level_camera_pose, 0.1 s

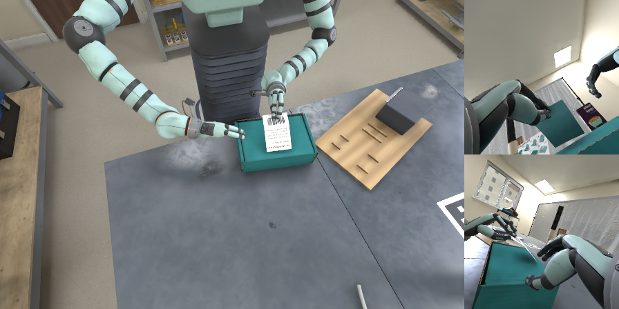R 3 611 401, 71 68 19, 67 -57 -47, 40, tips 13 13 104, 18 65 105, 3 66 105. L 121 589 451, -10 21 -97, -11 97 22, 0, tips 12 -34 104, 17 -40 105, 3 -43 104. Base. Camera 1483, -1 88 47, 100 2 0
R501653350571568519567443453040t500500500i500500500m500500500 L530647363490521403489597522000t500500500i500500500m500500500 B500500500

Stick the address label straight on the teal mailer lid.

R502652350568572517570445455033t500504500i500496500m500496500 L530648362490521403489597522000t504481492i499511494m500505497
